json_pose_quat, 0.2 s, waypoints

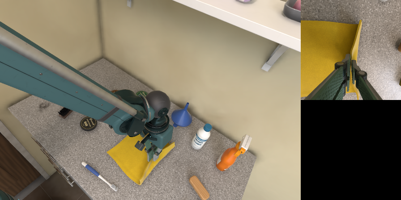R 599 -325 962, -1 -15 -99, -7 -99 15, 2. Camera 281 -441 1672, 58 34 -74, 61 -78 12
{"arm": {"position": [0.599, -0.325, 0.962], "rotation": [0.075, 0.997, -0.034, -0.002], "gripper": 0.002}}

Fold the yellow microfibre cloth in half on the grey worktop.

{"arm": {"position": [0.602, -0.282, 0.966], "rotation": [0.106, 0.994, -0.034, -0.003], "gripper": 0.000}}
